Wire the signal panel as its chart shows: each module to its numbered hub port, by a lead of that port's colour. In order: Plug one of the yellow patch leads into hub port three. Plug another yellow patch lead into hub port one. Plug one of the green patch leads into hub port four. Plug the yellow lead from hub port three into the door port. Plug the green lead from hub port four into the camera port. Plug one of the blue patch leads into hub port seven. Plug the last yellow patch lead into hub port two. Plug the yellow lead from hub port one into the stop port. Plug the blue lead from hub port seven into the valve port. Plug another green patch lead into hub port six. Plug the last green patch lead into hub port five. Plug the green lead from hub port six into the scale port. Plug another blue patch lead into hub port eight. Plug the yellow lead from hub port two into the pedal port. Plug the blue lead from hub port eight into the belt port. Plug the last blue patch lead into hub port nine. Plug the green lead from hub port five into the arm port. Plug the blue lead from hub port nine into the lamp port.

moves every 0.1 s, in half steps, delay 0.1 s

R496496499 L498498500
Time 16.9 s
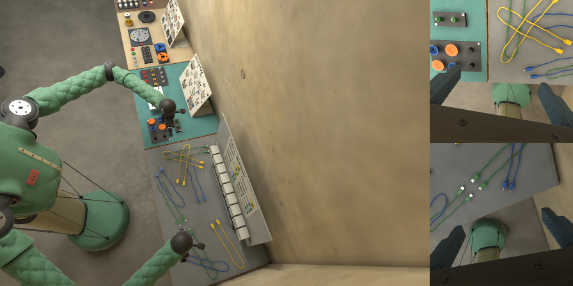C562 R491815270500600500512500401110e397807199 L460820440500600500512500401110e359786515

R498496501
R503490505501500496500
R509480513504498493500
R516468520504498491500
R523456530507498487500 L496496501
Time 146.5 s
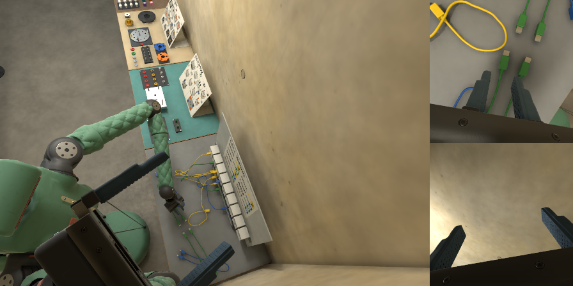C562 R500564268576500565560536429110e478686232 L481888322534587464428500431031e429797457

L502514490
L499504496
hold
hold
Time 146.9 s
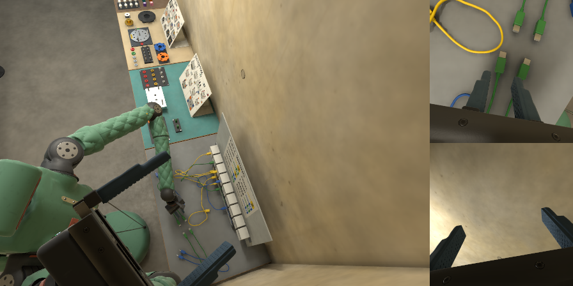C562 R501564268576500565560536429110e478685232 L482891321534587463427500432031e430800454

L504510493500500498493
L513522489
L516532483
L516534483
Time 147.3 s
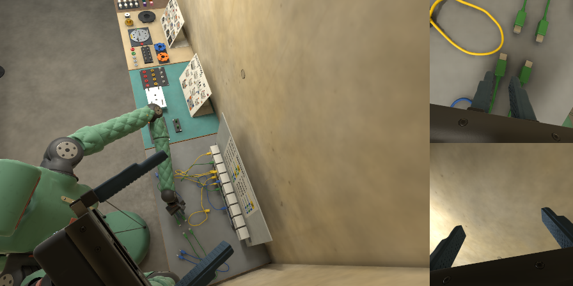C562 R500564268576500565560536429110e478685232 L484894320534586463427500432024e431802453

L512532484
L507524487e518510478
L502512492
hold
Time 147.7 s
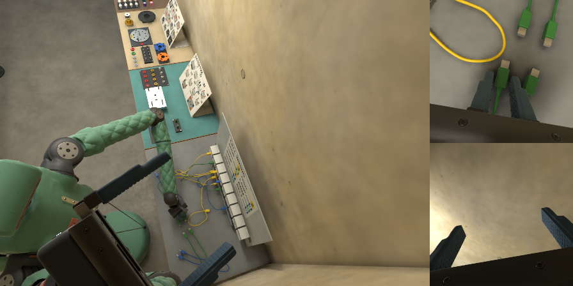C562 R501564268576500565560536429110e478685232 L487901317534586463427500432024e433805449

hold
L496496499500500500476
hold
hold
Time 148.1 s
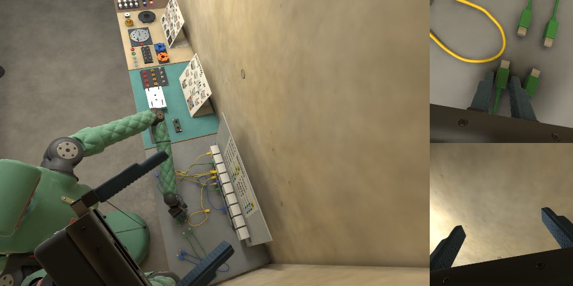C562 R500564268576500565560536429110e478685232 L487901317534586463427500432024e434805448

hold
hold
L492490506
L484480515
L475468527
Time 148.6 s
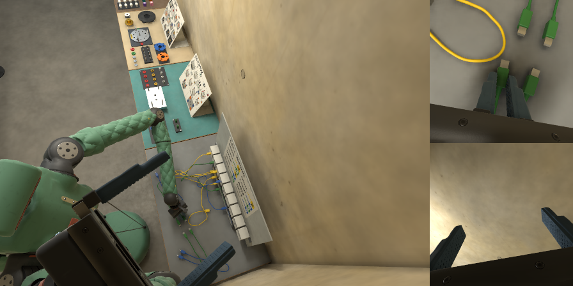C562 R501564268576500565560536429110e478685232 L486901318534586463427500432015e433805449

L469456536500498500500
L473444535500496500500
L483440529502494500500
L493452519502494500500
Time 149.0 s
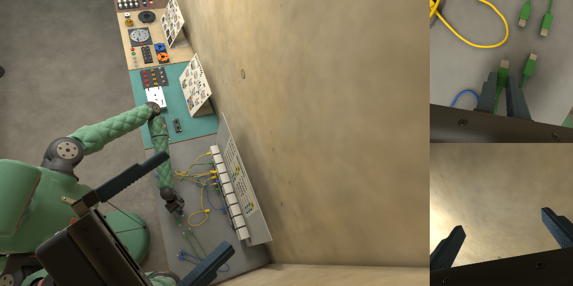C562 R500564268576500565560536429110e478685232 L481892324535586464428500431015e427800456

L498468510500494500500
L499482504
hold
hold
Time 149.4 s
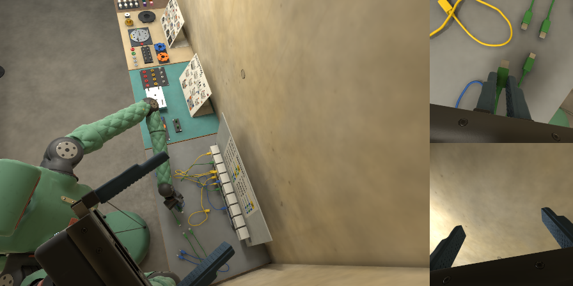C562 R501564268576500565560536429110e478686232 L480885327536587465431500428015e425797460

hold
L510494500500492500500e515496491
L528492503500484500500
L552490507500470500500
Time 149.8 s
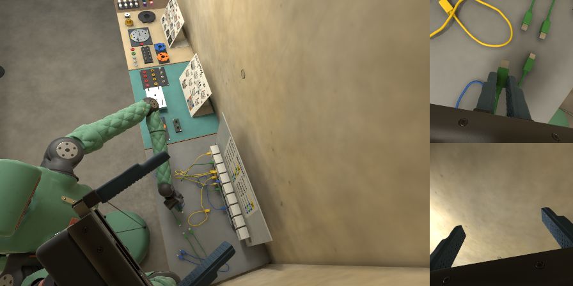C562 R500564268576500565560536429110e478685232 L481885328537586466432500427015e425796460

L570490509502460500500
L587490513502448500500
L601490515500442498500e538528456
L609492518500436498500e543528449
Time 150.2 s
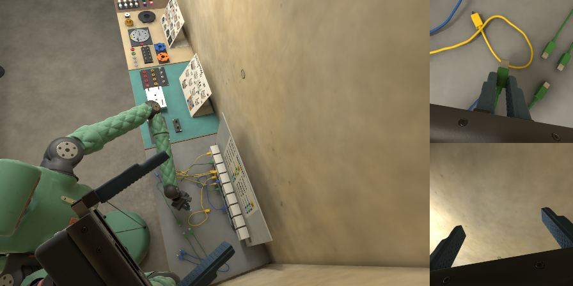C562 R501564268576500565560536429110e478685232 L495883330544587477454500411015e429800455

L609494516500436498500e547530442
L611498517500434500500e550534432
L607504518502436499500e551536428
L597516516502446499500e544536428
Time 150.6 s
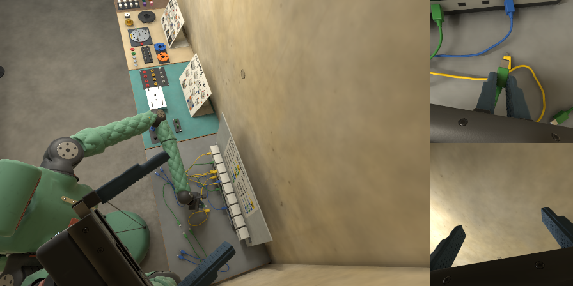C562 R501564268576500565560536429110e478685232 L519883334549587499499499400015e438806445

L585528513500456498500e539534433
L563542513500472498500e525528447
L542550512e516524461
L531536510
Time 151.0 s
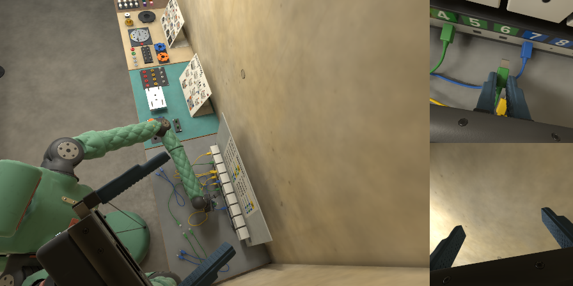C562 R501564268576500565560536429110e478685233 L537889338547587515530500405015e444812433

L525518508500500500500
L516502504
hold
hold
